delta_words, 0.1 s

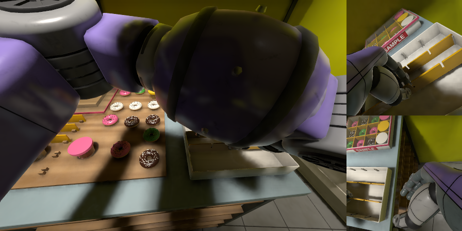R 420 136 218, -65 61 -46, -2 59 81, 39, tips 15 20 124, 21 74 125, 4 74 125, -12 75 122. L 156 264 189, -2 100 6, 4 6 -100, 0, tips 15 -41 122, 23 -54 124, 5 -54 124, -10 -43 56. Base. Camera 318, 0 65 76, 100 0 0

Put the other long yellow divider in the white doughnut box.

R right 0t500500500i500500500m500500500 L right 1 down 3 ccw 1 tipleft 1t500490496i499506498m500505497r500501501 B500500500
